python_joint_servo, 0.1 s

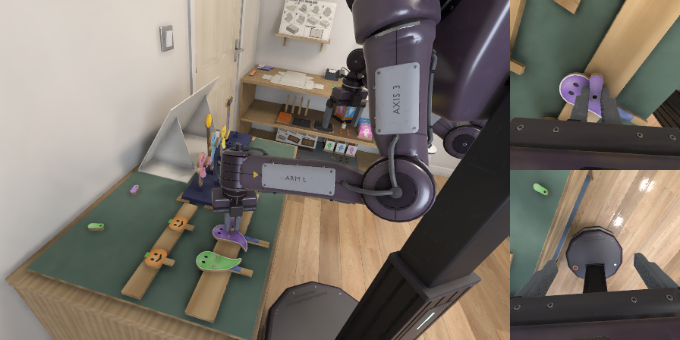R joints 0 0 -32 114 1 -114 31, 374 -36 1039, 0 0 -100, 0 -100 0, 110. L joints -35 -2 41 104 -56 -65 10, 178 393 841, 0 0 -100, -12 -99 0, 15. Torso joints 922. Base. Camera -296 553 1383, 75 -33 -57, -33 -94 11
right.servo_j([0.000, 0.008, -0.561, 1.987, 0.015, -1.984, 0.548])
right.gripper.move(0.110)
left.servo_j([-0.603, -0.041, 0.714, 1.818, -0.973, -1.137, 0.167])
left.gripper.move(0.015)
torso.move(0.922)
base.move(0.000, 0.000, 0.000)

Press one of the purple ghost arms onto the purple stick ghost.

left.servo_j([-0.607, -0.034, 0.705, 1.809, -0.956, -1.129, 0.161])
left.gripper.move(0.000)
